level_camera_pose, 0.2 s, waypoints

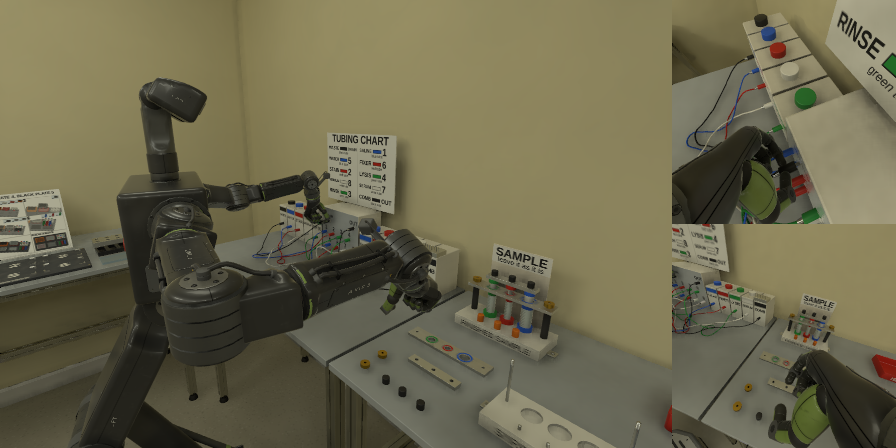R 123 376 670, -27 90 34, 78 0 63, 17, tips 17 24 107, 17 69 107, 6 43 74, -10 40 66, -21 39 60. L -49 449 1524, 55 83 -6, 56 -43 -71, 2, tips 18 -35 106, 19 -58 108, 7 -45 63, -10 -43 56, -22 -42 51. Base. Camera 1445, 0 28 96, 100 1 0
R531594417473590534578500563017t500500500i500500500m500500500r500500500l500500500 L488612631555583494556457429002t500500500i500500500m500500500r500500500l500500500 B500500500

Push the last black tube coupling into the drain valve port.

R531594418473590534578500563017t500500501m499500499l501500499 L489612632556583494556457429000t501490496i502510493m500501500l501501501
